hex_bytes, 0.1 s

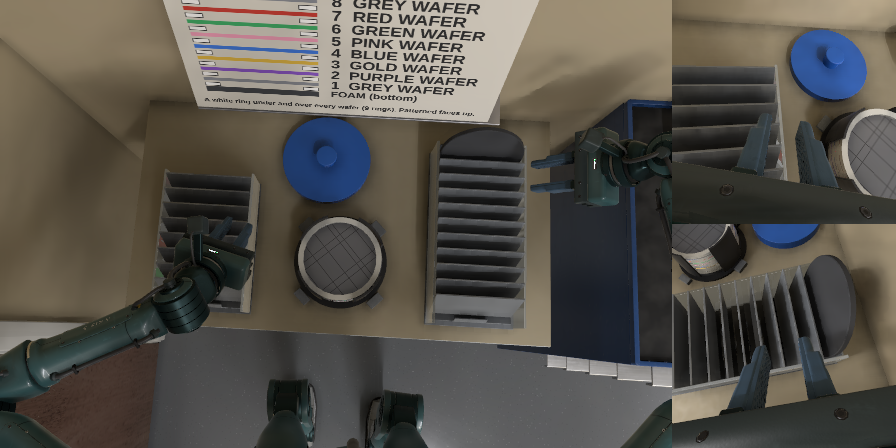R 334 940 246, -62 78 7, 6 -4 100, 29. L -166 966 164, 22 74 64, 95 -1 -31, 25. Base. Camera 1957, 0 98 17, 100 0 0

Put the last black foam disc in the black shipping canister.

800800800800800800BC7800800800800800800C5C873800800
